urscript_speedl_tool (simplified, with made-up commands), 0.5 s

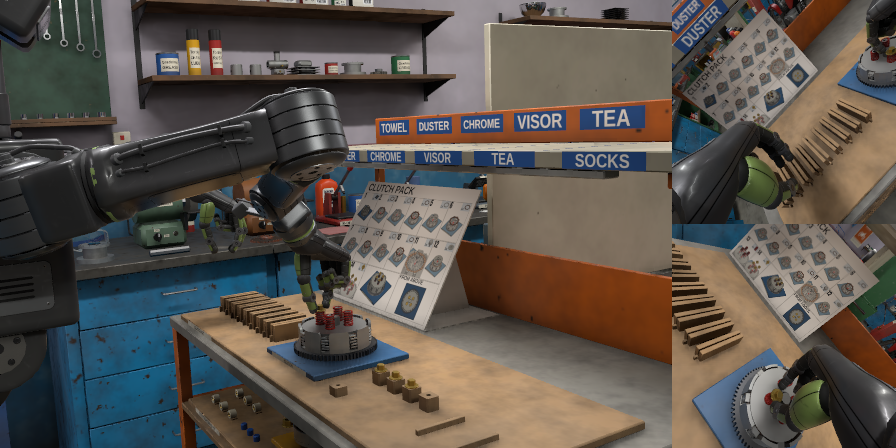R -42 291 1150, 0 100 -1, 64 0 77, 8, tips 15 30 125, 16 63 125, 7 44 74, -10 40 66, -22 39 60. L -242 227 1397, -1 100 -2, -97 -2 -26, 21, tips 15 -29 125, 24 -65 126, 6 -64 125, -10 -41 66, -21 -39 59. Base. Camera 398, -1 14 99, 100 5 0

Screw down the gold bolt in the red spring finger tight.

right: speedl(in_tool([0.002, 0.001, 0.004, -0.01, -0.01, -0.37]), a=5)
right: rq_move(233)
right: set_thumb([0.000, 0.000, 0.000])
right: set_index([0.000, 0.000, 0.000])
right: set_middle([0.000, 0.000, 0.000])
right: set_ring([0.000, 0.000, 0.000])
right: set_little([0.000, 0.000, 0.000])
left: speedl(in_tool([0.000, 0.000, 0.000, 0.00, 0.00, 0.00]), a=5)
left: rq_move(199)
left: set_thumb([0.000, 0.000, 0.000])
left: set_index([0.000, 0.000, 0.000])
left: set_middle([0.000, 0.000, 0.000])
left: set_ring([0.000, 0.000, 0.000])
left: set_little([0.000, 0.000, 0.000])
set_base([0.000, 0.000, 0.000])
